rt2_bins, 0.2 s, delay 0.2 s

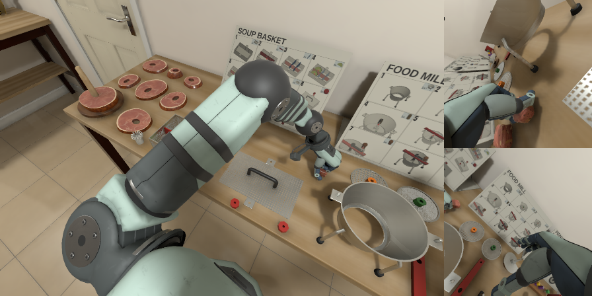R 501 -288 257, 0 0 -100, 100 0 0, 81, tips 13 -10 103, 18 89 104, 3 89 105, -11 90 102. L 565 -15 15, 13 2 -99, -16 99 -1, 0, tips 50 -45 92, 17 -32 57, 4 -32 58, -10 -40 98. Base. Head 38 52. Camera 114 44 546, 48 38 -79, 61 -79 0

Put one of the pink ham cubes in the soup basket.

0 128 128 128 128 128 128 0 128 128 128 128 128 128 128 128 128 128 128 128 128 128 128 128 128 128 255 128 127 128 128 128 128 128 128 128 128 128 128 128 128 128 128 128
